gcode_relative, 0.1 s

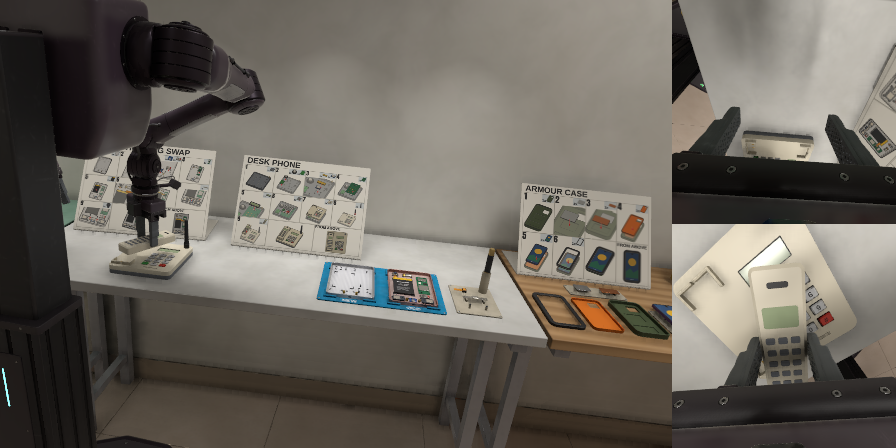R 344 28 867, 0 0 -100, -43 -90 0, 46. L 347 308 922, 3 -31 -95, 99 11 0, 90. Base. Camera -756 -647 1400, 93 13 -34, 18 -98 9

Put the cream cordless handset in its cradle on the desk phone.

T1 G91 G1 X2.8 Y8.8 Z-2.2 A-0.2 B0.2 C3.8 S39.6
